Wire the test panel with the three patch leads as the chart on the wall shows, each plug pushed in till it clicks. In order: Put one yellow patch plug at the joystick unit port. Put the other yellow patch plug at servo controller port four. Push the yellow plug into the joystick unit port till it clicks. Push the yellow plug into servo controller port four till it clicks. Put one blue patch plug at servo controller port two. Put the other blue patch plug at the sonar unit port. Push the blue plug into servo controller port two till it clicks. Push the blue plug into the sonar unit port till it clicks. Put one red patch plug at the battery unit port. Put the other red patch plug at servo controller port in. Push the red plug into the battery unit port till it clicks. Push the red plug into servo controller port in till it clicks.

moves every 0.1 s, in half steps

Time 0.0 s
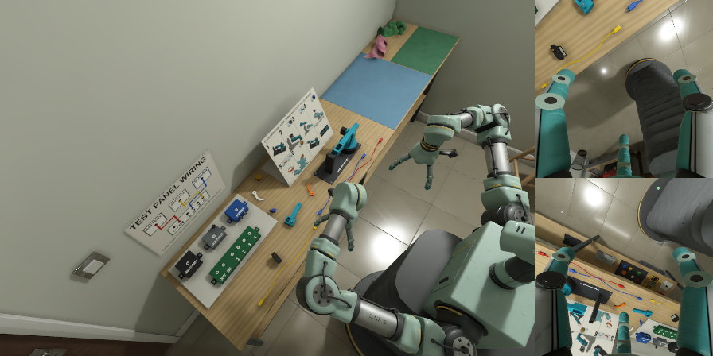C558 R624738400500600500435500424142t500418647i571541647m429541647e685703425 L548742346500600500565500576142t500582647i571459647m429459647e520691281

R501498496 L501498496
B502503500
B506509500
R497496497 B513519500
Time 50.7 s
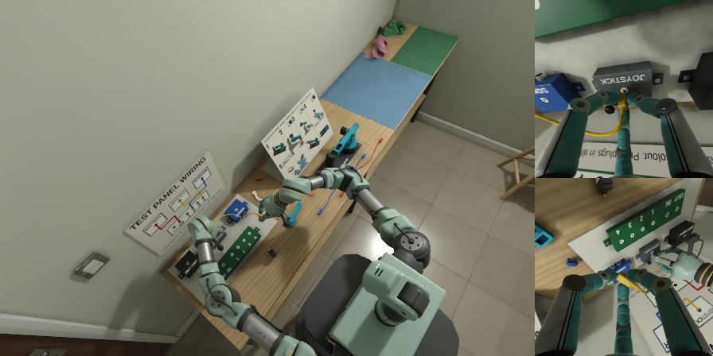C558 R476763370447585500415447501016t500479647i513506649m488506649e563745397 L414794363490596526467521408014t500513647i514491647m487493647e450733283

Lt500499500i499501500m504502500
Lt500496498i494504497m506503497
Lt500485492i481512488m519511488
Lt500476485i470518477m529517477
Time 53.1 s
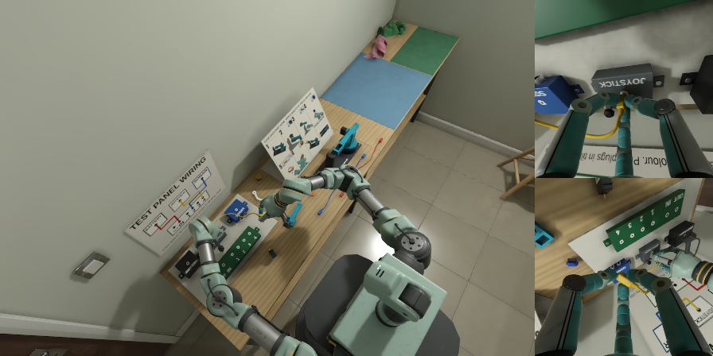C558 R476762370447585500415447501016t500479647i513506649m488506649e563745397 L415796363489596526467521408008t500509645i512492646m490495645e450734284

Lt500477485
hold
hold
hold
L502512499t501479486i468516474m532514474
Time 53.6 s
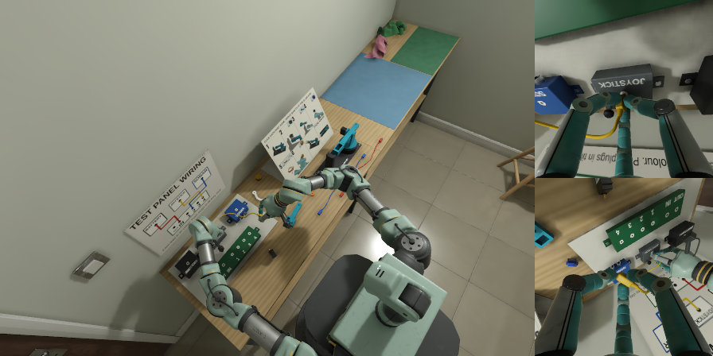C558 R476763370447585500415447501016t500479647i513506649m488506649e563745397 L415796363490596526467521408006t500508644i512495645m490495645e450734284

L502514499
L501516498
hold
L501518498
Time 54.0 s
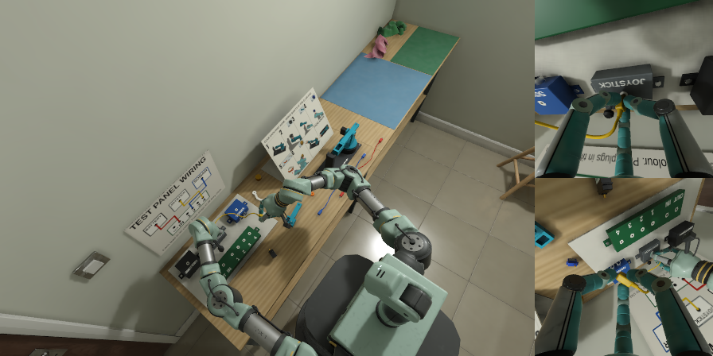C558 R476762370447585501415447501016t500479647i513506649m488506649e563745397 L415796363490596526467522408006t500508644i512494645m490495645e450735284

hold
L501520498t501480487i467515474m533514473
L502522499t500478486i469517475m531517474
hold
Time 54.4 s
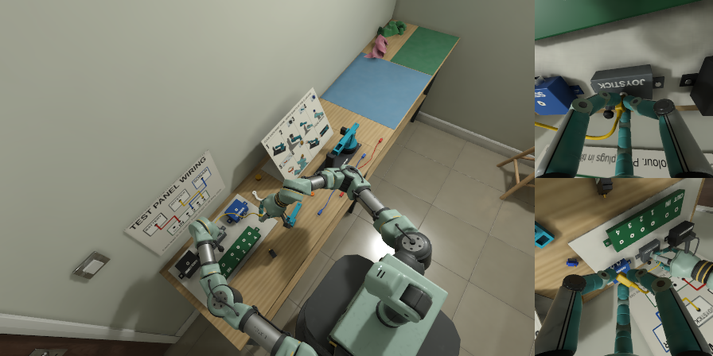C558 R476762370447585501415447501016t500479647i513506649m488506649e563745397 L415797363490596526467522408006t500507643i512493645m489496645e450735284

L500522500
L500520500
hold
hold
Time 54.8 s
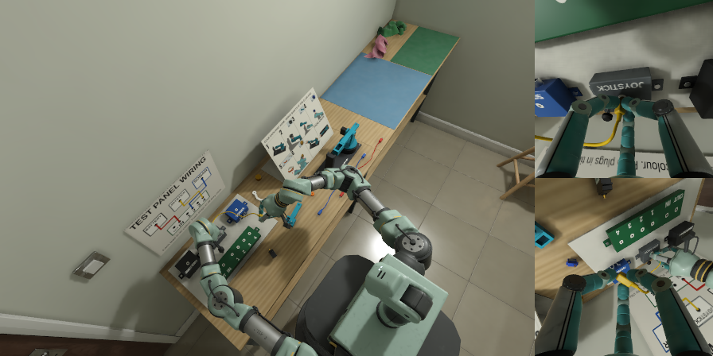C558 R476762369447585501415447501016t500479647i513506649m488506649e563745397 L415797362490596526467521408004t500505642i508489644m489504643e450735284

hold
Lt500482488i474522477m530507477
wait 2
L500508506
L500504506
L500500506
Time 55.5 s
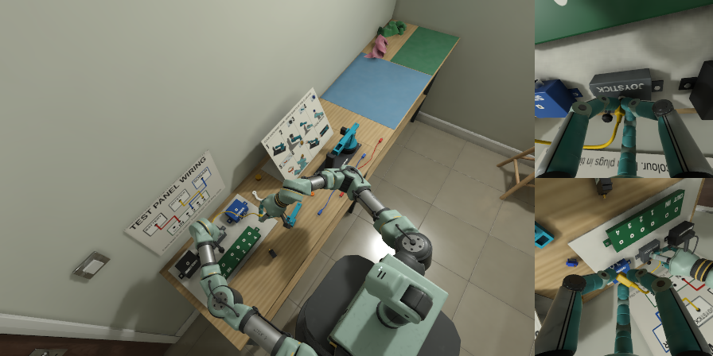C558 R476762369447585501415447501016t500479647i513506649m488506649e563745397 L415798362490596526467521408003t500504641i507489643m492507641e450735283

L500498506
hold
L500498506
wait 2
L500494506t500491495i486512491m514504491
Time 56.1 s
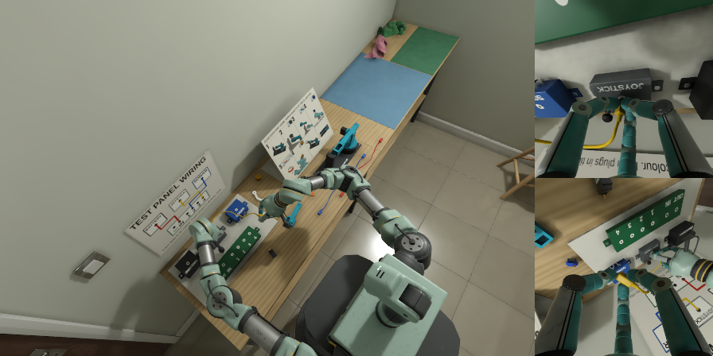C558 R476762370447585501415447501016t500479647i513506649m488506649e563745397 L415797362490596525467521408003t500504641i507489644m492507641e450735283

L502492506t500500499i499500500m501500500
L502488506t500501500i501499500m499499500
L501486504t500502499i502499499m498497500
L501484504t500502499i502498499m498496500
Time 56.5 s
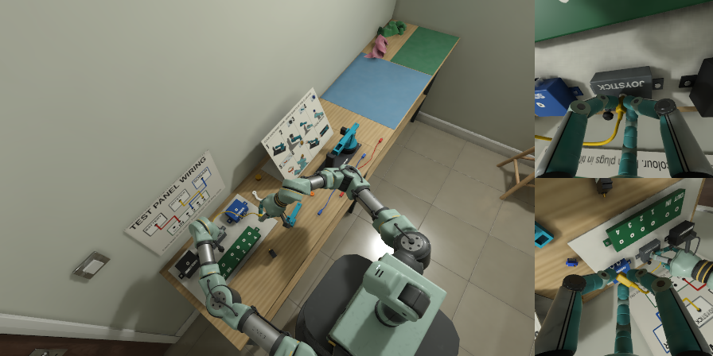C558 R476763370447585500415447501016t500479647i513506649m488506649e563745397 L415797363490596525467521408010t500508643i510488645m488508642e450735283

L502482501t500508500i507497500m491491501
Lt500514503i513496502m489490503
Lt500516503i512498502m492486504
Lt500510503i506501502m496488503
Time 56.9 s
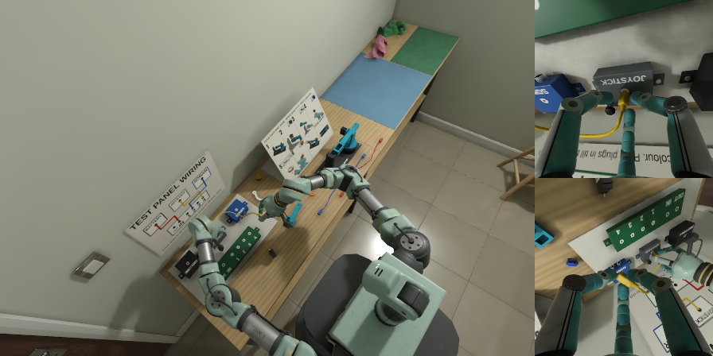C558 R476763370447585500415447501016t500479647i513506649m488506649e563745397 L415795364490596526467521408031t500523645i521485646m479496645e449733283

Lt500503502i501502501
Lt500499501m499496501
Lt500499500
Li500501500
Lm500499500
L503498495
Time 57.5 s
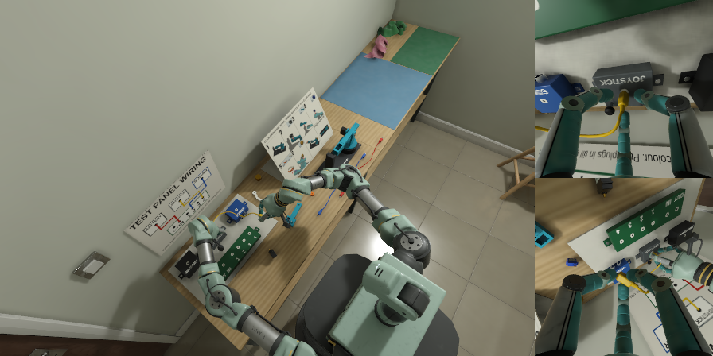C558 R476763370447585500415447501016t500479647i513506649m488506649e563745397 L415795363490596526467521408035t500526647i523487647m478488647e449733283

hold
hold
hold
L503492497498498501500t500497500i497502500m502501500
L503490497494498502500t500494498i492505497m508504497
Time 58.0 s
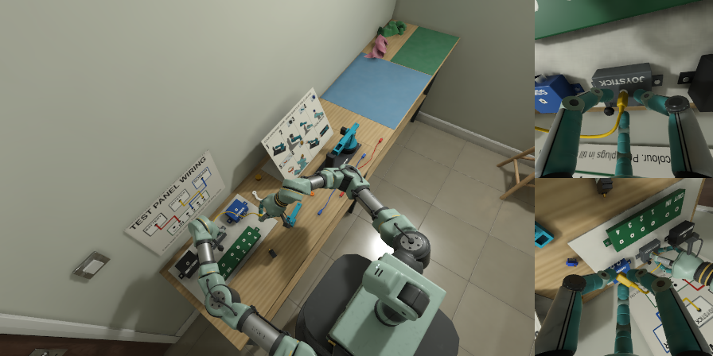C558 R476763370447585500415447501016t500479647i513506649m488506649e563745397 L414795363489596525468520408032t500524646i521488647m479488646e449733283

L504484499490498501500t500498500i498501500m502501500
L504482499488496502500t500493498i491505497m508505497
L504480499485496500500t500501501i502499501m498499501
L504484499485496500500t500502501
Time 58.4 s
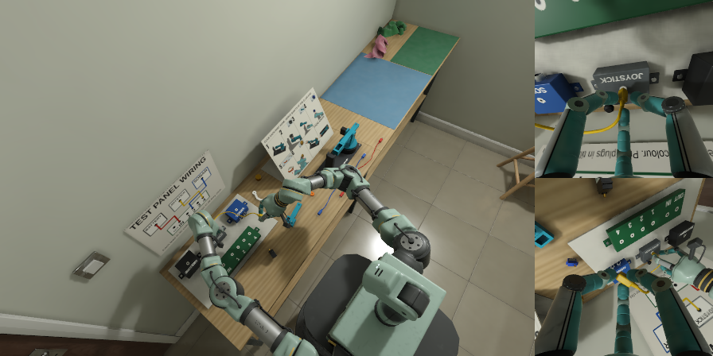C558 R476763370447585500415447501016t500479647i513506649m488506649e563745397 L414792363489598517469513406023t500520646i516491645m484491645e453730289

L506484500488496502500
L506486498492496500500
L505490494494498502500m499499501
hold
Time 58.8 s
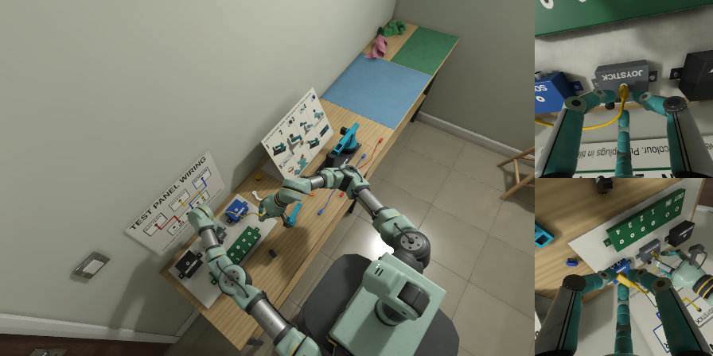C558 R476763370447585500415447501016t500479647i513506649m488506649e563745397 L414791364488599512471508405029t500522647i519489646m481489646e460728297

hold
L506496492
hold
hold
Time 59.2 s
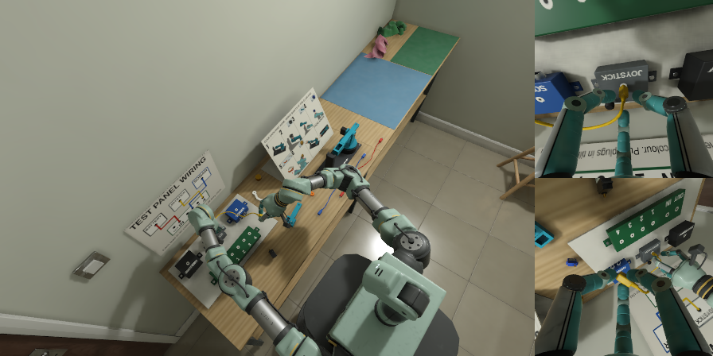C558 R476763370447585500415447501016t500479647i513506649m488506649e563745397 L414791364488599511471507405029t500522647i519489646m480488647e460728297

hold
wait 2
Lt500492500i493504500m508505500
Lt500497499i497501499m504503498
Lt500488495i485508493m515509492
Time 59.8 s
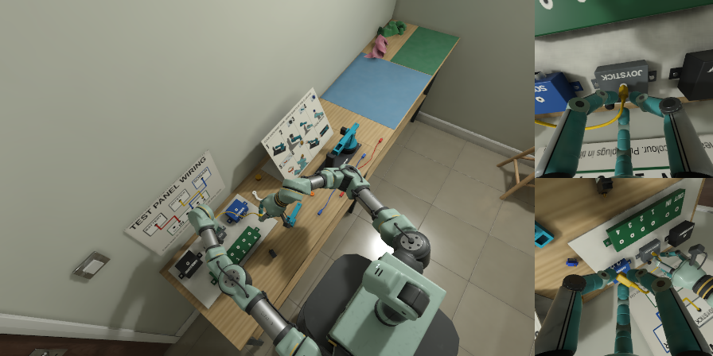C558 R476763370447585500415447501016t500479647i513506649m488506649e563745397 L414790364488599511471507405019t500518646i515491646m486492646e460728297

Lt500495500i496502500m504503500
Lt500499501i500500502m500500502
Lt500500502i502499503m498499503
Lt500498499i497502499m503502499
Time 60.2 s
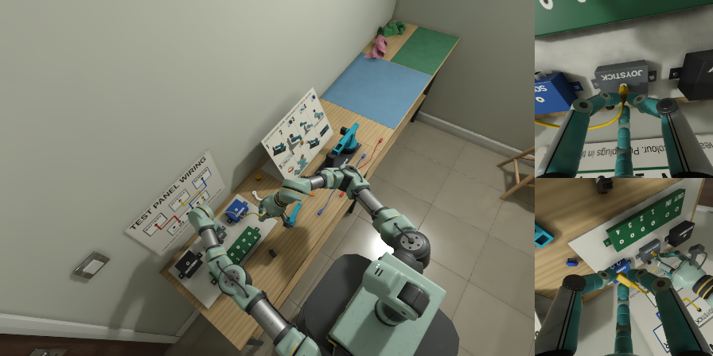C558 R476763370447585500415447501016t500479647i513506649m488506649e563745397 L414790364488599511471507405010t500513646i512493646m489494646e460728297

Lt500486493i483510489m517509489
Lt500498500i497502499m503501499
Lt500494498i492505495m507504496
Lt500499499i497502498m502501499
Lt500498499i496502498
hold
Lm503501499
hold
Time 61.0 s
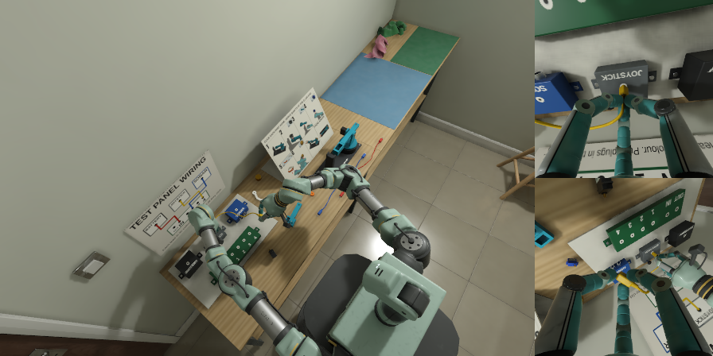C558 R476763370447585500415447501016t500479647i513506649m488506649e563745397 L414790364488599511471507405002t500510645i508495645m493496644e460728297

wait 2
Lt500503503i502499500m496498500
Lt500505504i504498500m493496500
Lt500506504m493496499
Lt500501501i501499501m498499501
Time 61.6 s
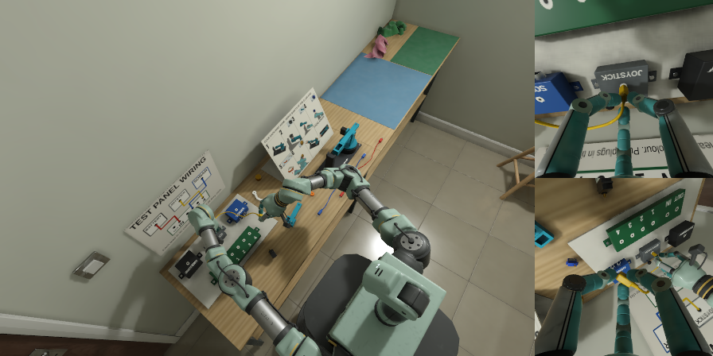C558 R476763370447585500415447501016t500479647i513506649m488506649e563745397 L414790364488599511471507405012t500515649i512493645m488493643e460728297

Lt500498498i499500501m501501502
Lt500497498m503501502
Li499501501
Lm501501501
hold
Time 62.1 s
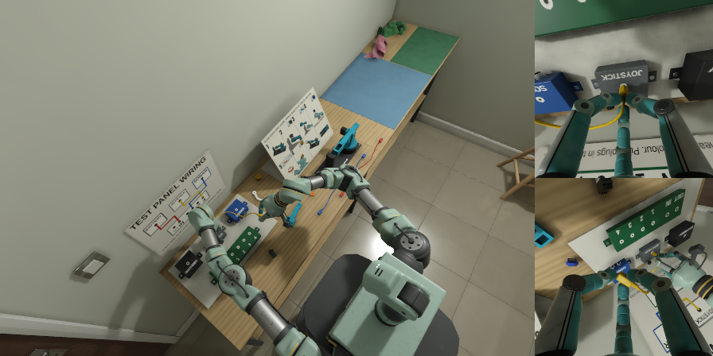C558 R476763370447585500415447501016t500479647i513506649m488506649e563745397 L415791364488599511471507405008t500512647i511494647m489494647e460728297

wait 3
L504500493
L504502493
L506506492
L506504492
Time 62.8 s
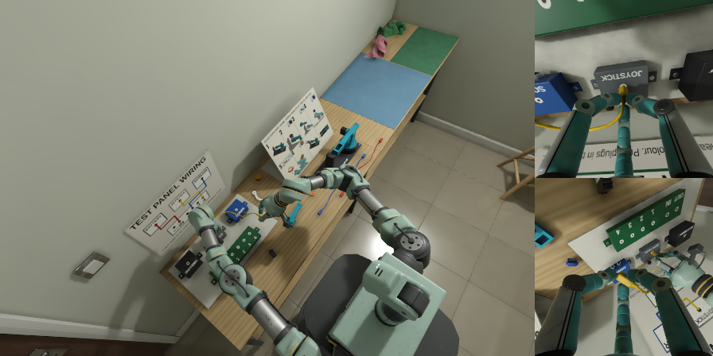C558 R476763370447585500415447501016t500479647i513506649m488506649e563745397 L414791364488599511471507405008t500512647i510494646m490494647e460728297

L506506492
L504508493t500499499
L504510493i501501501
L502512493i502501502
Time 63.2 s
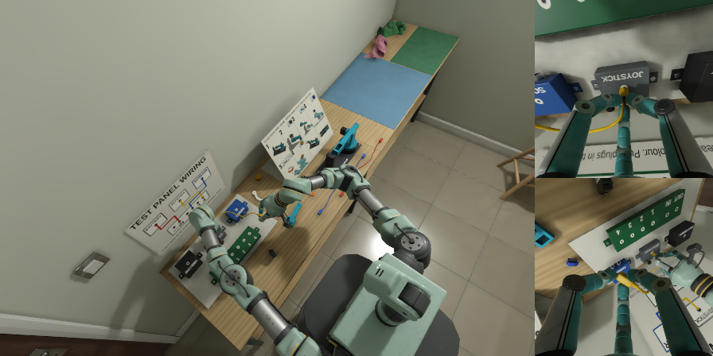C558 R476762370447585501415447501016t500479647i513506649m488506649e563745397 L415792364488599512471508405007t500512646i509494646m490494647e460728297

L502514493i503501503
L502516493i504502503
L502518491i506501504
L501520489i508501504
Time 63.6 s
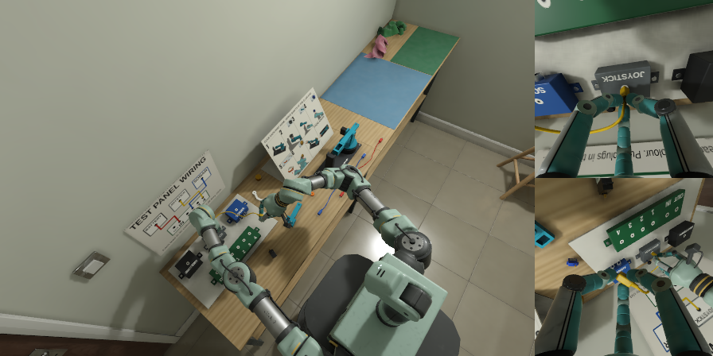C558 R476762370447585500415447501016t500479647i513506649m488506649e563745397 L415792364488599512471508405007t500512646i508495646m490494647e462729299

L501520489
L501522489
L501522489
Lt500499500i502499500
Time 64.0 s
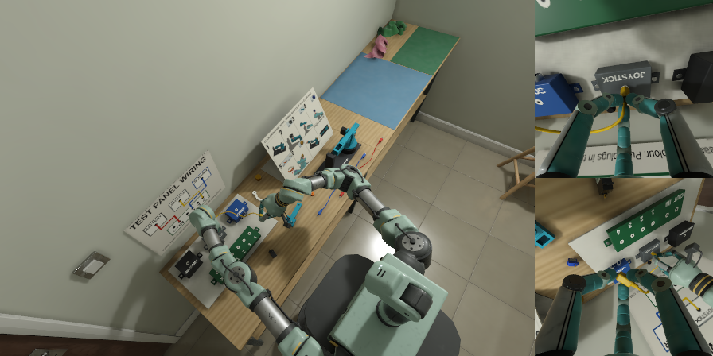C558 R477762370447585500415447501016t500479647i513506649m488506649e563745397 L415792364488598512471508405007t500512646i508495646m490494647e463729300

Li504498500
Lt500498500i506497501
Lt500498501i508498503
Li508500505
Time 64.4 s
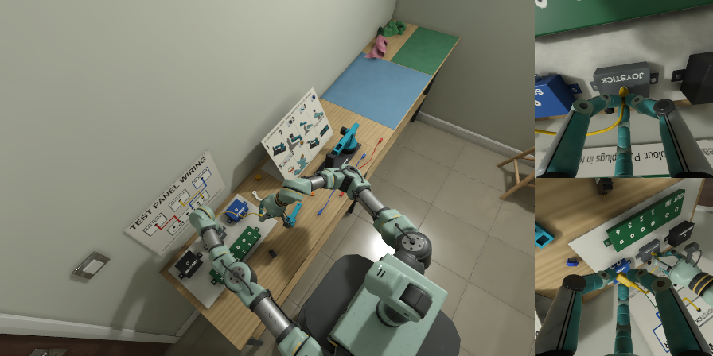C558 R476762370447585500415447501016t500479647i513506649m488506649e563745397 L414793364488599512471508405008t500510646i511492645m490494647e463729300

Lt500501502i505503503m501500500
hold
L505518496
L507520496
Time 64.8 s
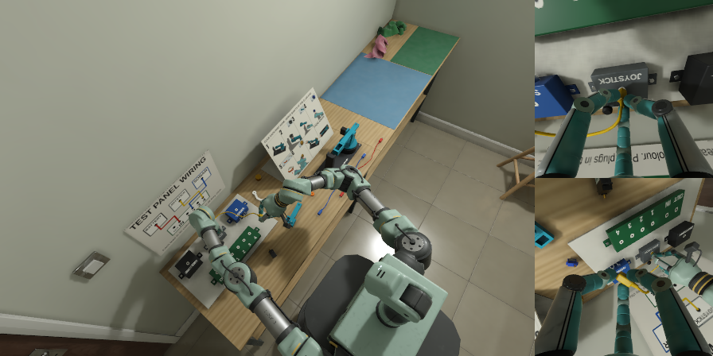C558 R476762370447585500415447501016t500479647i513506649m488506649e563745397 L414793363487599511471507405009t500508646i516495649m490494647e463729300

L507522496
L507524496
L508524498t500502500i493499498
L508506498t500501498i488498496m503499499
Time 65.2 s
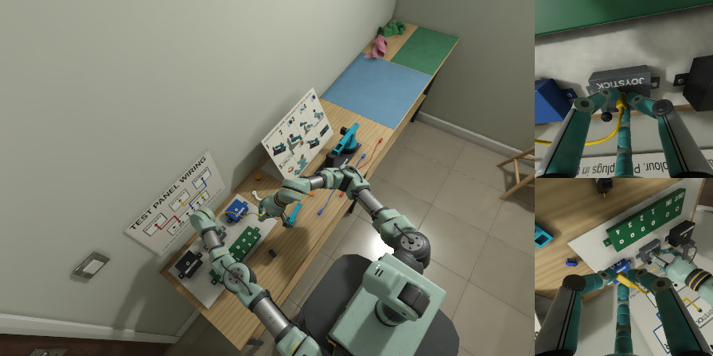C558 R476763370447585500415447501016t500479647i513506649m488506649e563745397 L414797364488599511471507405012t500513648i516495649m489495647e463731299

Lt500499496i483498494m504499499
Lt500496495i480497492m505499498
Lt500494495i479497490m507498497
Lt500493498i479498490m509499496
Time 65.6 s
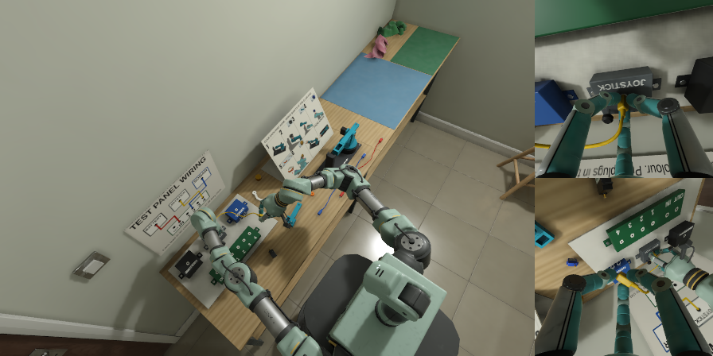C558 R476762370447585501415447501016t500479647i513506649m488506649e563745397 L415797364488599511471507405011t500512644i511493647m487494647e463732299

hold
hold
Lt500501503i499504499m506502499
Li499504499m505502499
Lt500499500i499501499m502501499
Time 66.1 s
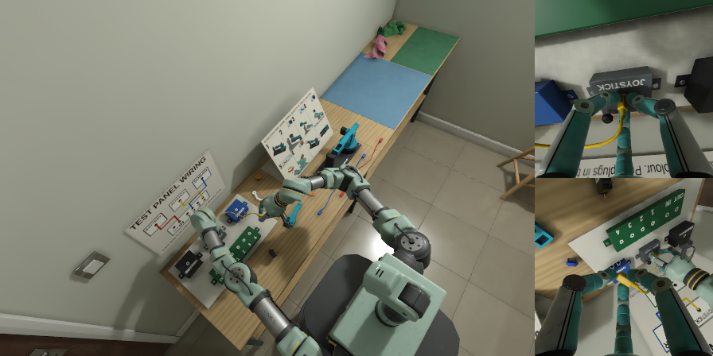C558 R476763370447585500415447501016t500479647i513506649m488506649e563745397 L415797364488599511471507405012t500513648i513494648m487494648e463731300

Lt500498497i498498499m499499499
Lt500500497i499497500m497497500
Lt500501498i500496500m496497500
Lt500503499i502496500m496497500
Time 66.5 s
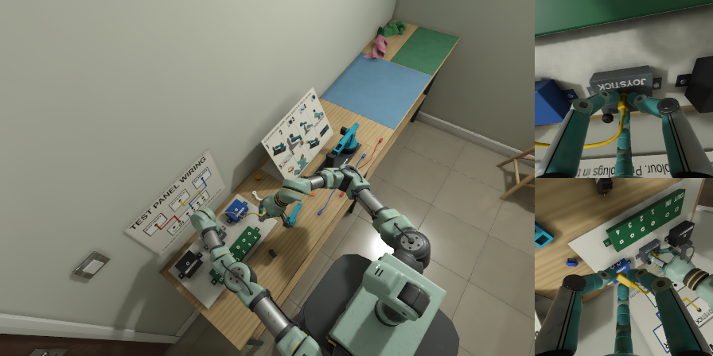C558 R476763370447585500415447501016t500479647i513506649m488506649e563745397 L414797364488599511471507405016t500515646i514492648m485492647e463731300

Lt500508500i507495499m494496500
Lt500509501m496497500
Lt500505501i504499500
L505496490i501500500
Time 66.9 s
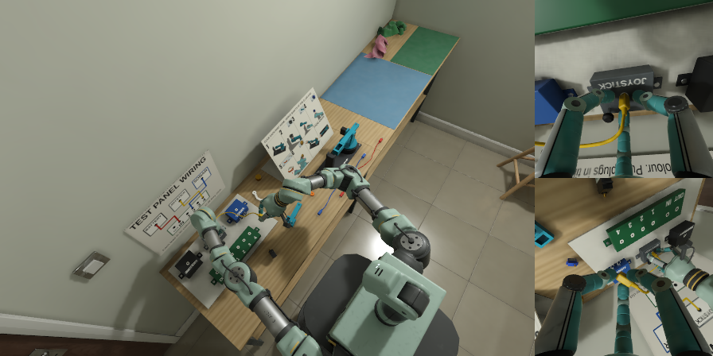C558 R476763370447585500415447501016t500479647i513506649m488506649e563745397 L414797364488599511471507405031t500523646i520488647m480489647e463731300

L505496490502498499500i500501500
L505494490503496497500
L505492488509492495500
L506488486514486492500
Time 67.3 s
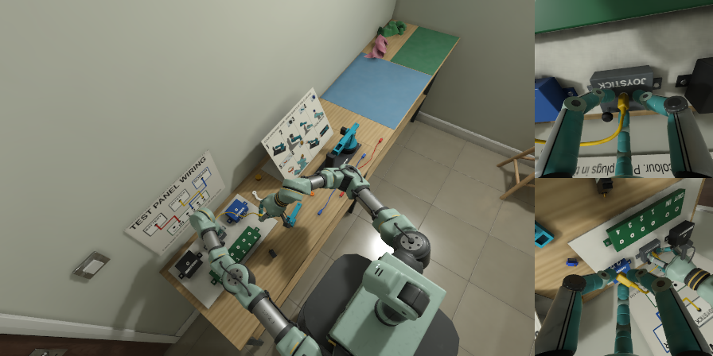C558 R476763370447585500415447501016t500479647i513506649m488506649e563745397 L414797364489599513473510404031t500523646i520488647m480489647e461731297

L503484482517480488500
L502482485519478486500
L502480487521478485500
L503482489521478485500
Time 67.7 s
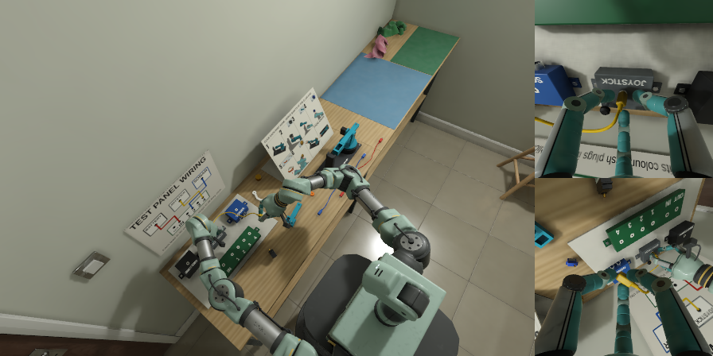C558 R476763370447585500415447501016t500479647i513506649m488506649e563745397 L414794362494597523487522403030t500523646i520488647m480489647e451732286

L503484489521478485500
L501486489517482487500
L502490491514486490500
L502492493
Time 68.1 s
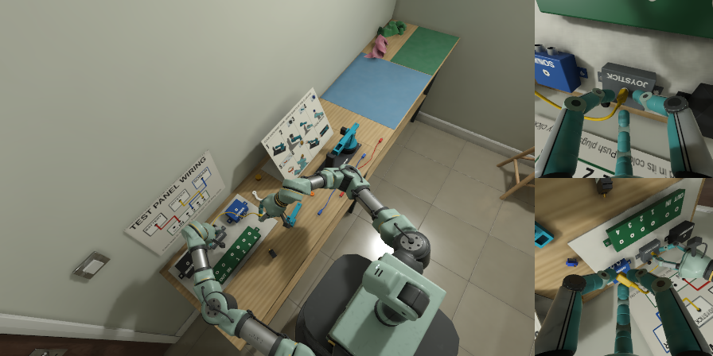C558 R476763370447585500415447501016t500479647i513506649m488506649e563745397 L414792361498594533500533406030t500523646i520488647m480489647e447735278

L503494497504496499500
hold
hold
hold
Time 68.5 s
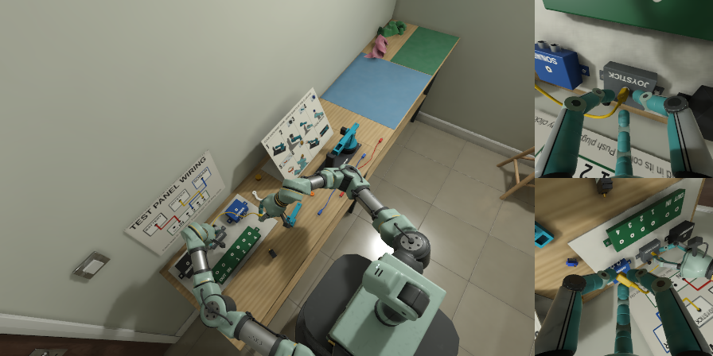C558 R476763370447585500415447501016t500479647i513506649m488506649e563745397 L415792361498594534502534406030t500523646i520488647m480489647e446735277

L504502499
L502504501
hold
L504500499
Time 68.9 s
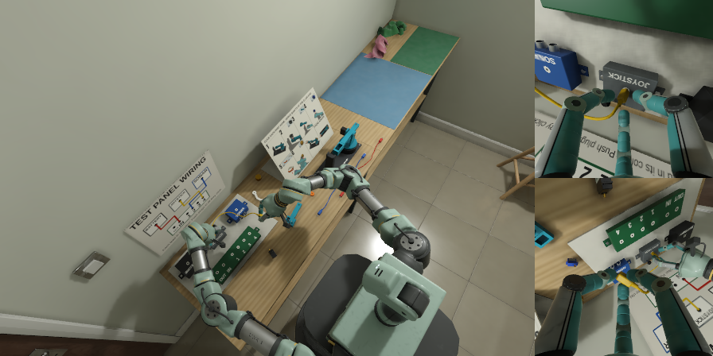C558 R476763370447585500415447501016t500479647i513506649m488506649e563745397 L414793362498594534502534406030t500523646i520488647m480489647e446735278

hold
L503498497
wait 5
L504496499
hold
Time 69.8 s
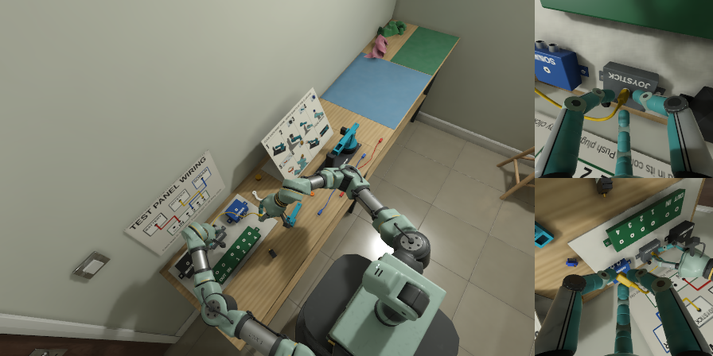C558 R476763370447585500415447501016t500479647i513506649m488506649e563745397 L414793362498594534502534406030t500523646i520488647m480489647e447735278

hold
hold
Li492505499m509505499
Li492504501m508504501
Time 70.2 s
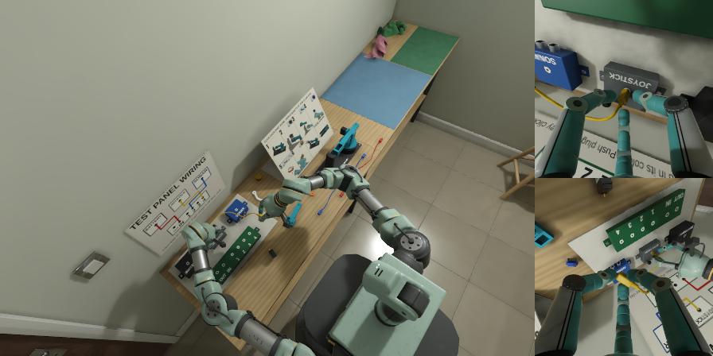C558 R476763370447585500415447501016t500479647i513506649m488506649e563745397 L415793362498594534502534406025t500523646i517491647m484491647e447735278

Li492504501m508504501
Li492505499m508504499
Li494504499
Li493505498
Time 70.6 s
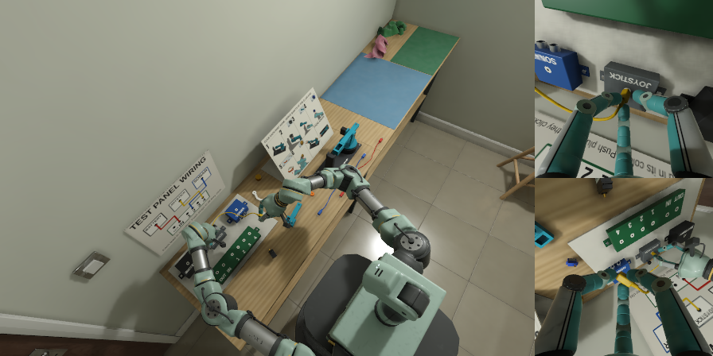C558 R476763370447585500415447501016t500479647i513506649m488506649e563745397 L415793362498594534502534406015t500523646i510495648m490494648e447735278

Li490505497m507504498
Li488505496m509505497
Li487506494m512506495
Li486505493m514505493
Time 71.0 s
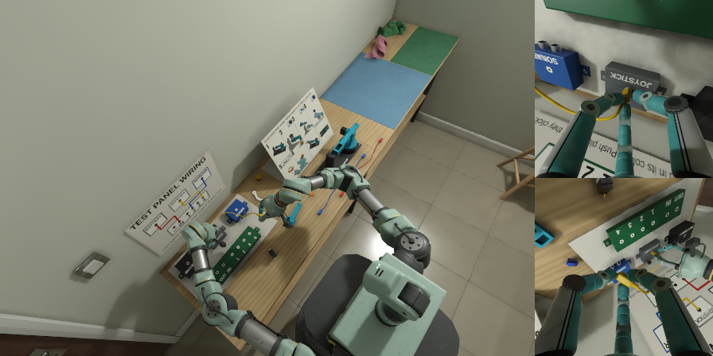C558 R476763370447585500415447501016t500479647i513506649m488506649e563745397 L415792362498594534502534406012t500523646i509497648m491497648e447735278

Li486503492m516504491
Li486501492m516502491
hold
hold
L501502496
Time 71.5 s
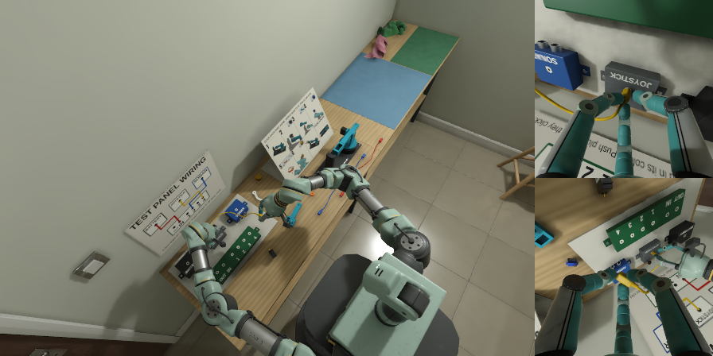C558 R476763370447585500415447501016t500479647i513506649m488506649e563745397 L415793362499594534502534406012t500523646i509496648m492496647e447735278

L501506496
L503508495
L503512495
L501516496i497500499m502500499
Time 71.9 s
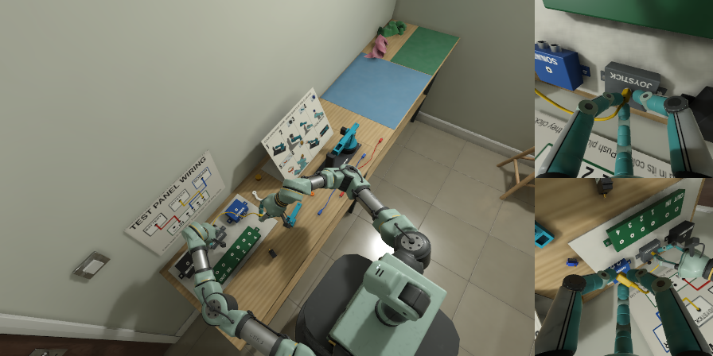C558 R476762370447585500415447501016t500479647i513506649m488506649e563745397 L415793362498594535502535406013t500523646i509496647m492496647e447736278

L501518496i495501498m503501499
Li492502497m505502498
Li490503496m507503497
Li489504496m509504496
Li487505495m510505495
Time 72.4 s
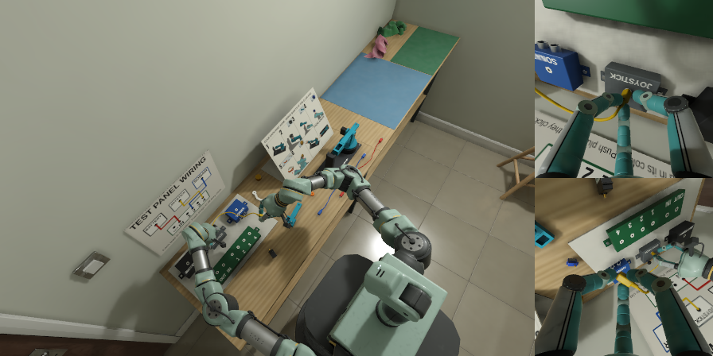C558 R476762370447585500415447501016t500479647i513506649m488506649e563745397 L415793362498594535502535406013t500523646i509495647m491495647e447736278

L501516496
L501518496
L501522496
L500526494
L500530494
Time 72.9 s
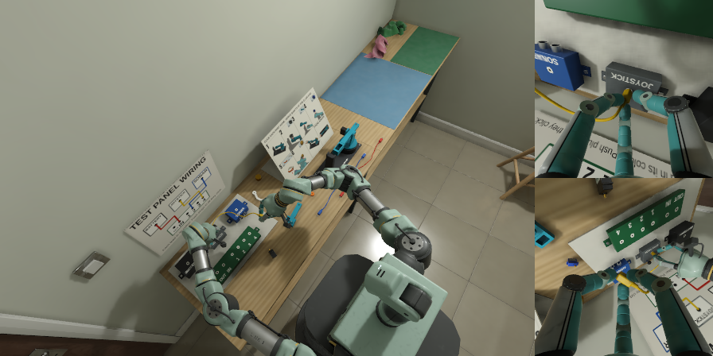C558 R476762370447585501415447501016t500479647i513506649m488506649e563745397 L415793363498593535502535407012t500523646i508496647m490496647e447736278

L500534494
L500538494i499500499m504500499
L500540494i498500499m507499498
Lm509499498
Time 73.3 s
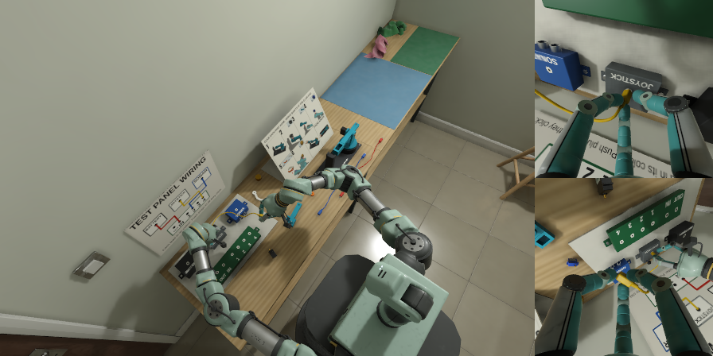C558 R477762370447585501415447501016t500479647i513506649m488506649e563745397 L415793363498593536502536407013t500523646i509495646m491495647e447736278

Li495502499m511501498
Li493503499m512502497
Li492504499m511503497
hold
L503536495
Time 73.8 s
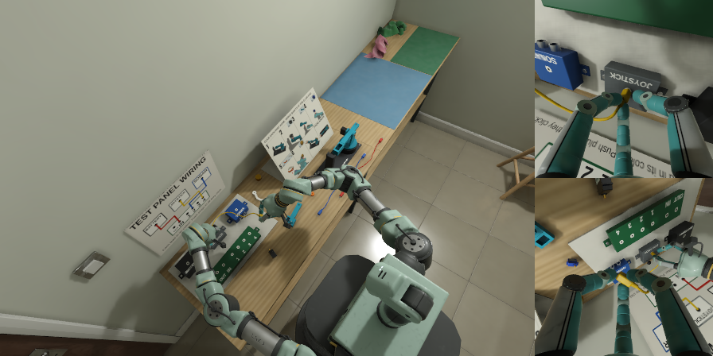C558 R476762370447585501415447501016t500479647i513506649m488506649e563745397 L415793362498593536502536407013t500523646i510495647m492495648e447736278

L503530495
L503522495
L503512495
L503504495
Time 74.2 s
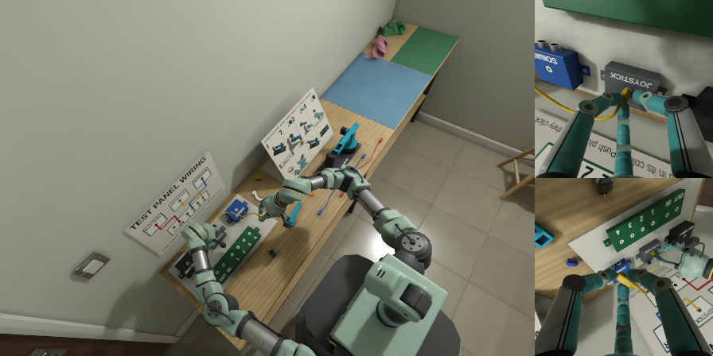C558 R476763370447585500415447501016t500479647i513506649m488506649e563745397 L415793362498593536502536407013t500523646i510495648m492495648e447736278

L503502495
Li495502497m501502497
Li494502495m499501497
Li493502495m498501498
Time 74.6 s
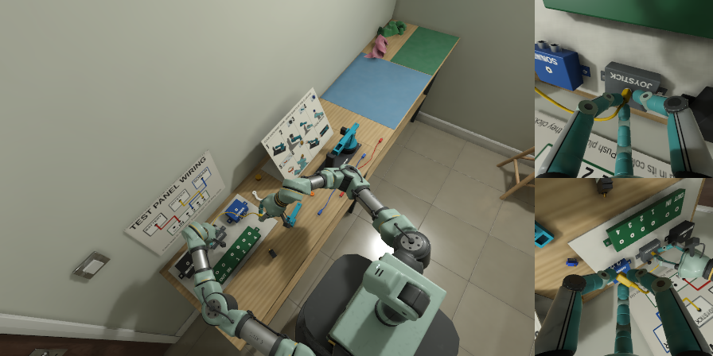C558 R476763370447585500415447501016t500479647i513506649m488506649e563745397 L415793362499594535502535406014t500523646i509495647m490495647e447735278

Li492503494m503502496
Lt500498500i508495500m492494500
Li512493500m491493500
Lt500498500i513493501m490493501
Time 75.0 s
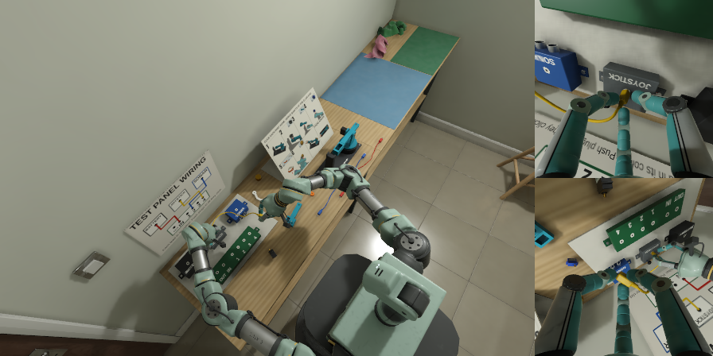C558 R476763370447585500415447501016t500479647i513506649m488506649e563745397 L415794362498594534502534406024t500521646i516490646m483490646e447736278

Li507497500m496498500
Li501500500m500501500
L504502499i498501500m502501500
L504508499
